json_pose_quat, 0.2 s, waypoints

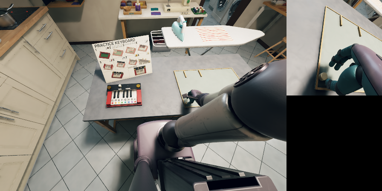R 290 -199 63, 1 0 -100, 94 -35 1, 28, tips 15 25 125, 24 68 126, 6 68 126, -10 40 66, -21 39 60. Base. Head -4 60. Camera 7 148 667, 50 -4 -87, -8 -100 0
{"arm": {"position": [0.290, -0.199, 0.063], "rotation": [0.001, 0.820, 0.572, 0.003], "gripper": 0.028, "thumb": [0.015, 0.025, 0.125], "index": [0.024, 0.068, 0.126], "middle": [0.006, 0.068, 0.126], "ring": [-0.010, 0.040, 0.066], "little": [-0.021, 0.039, 0.060]}, "base": [0.000, 0.000, 0.000], "head": [-0.077, 1.048]}

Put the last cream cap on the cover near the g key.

{"arm": {"position": [0.289, -0.198, 0.037], "rotation": [0.002, 0.820, 0.572, 0.002], "gripper": 0.031, "thumb": [0.015, 0.024, 0.125], "index": [0.024, 0.070, 0.126], "middle": [0.006, 0.070, 0.126], "little": [-0.021, 0.039, 0.059]}}
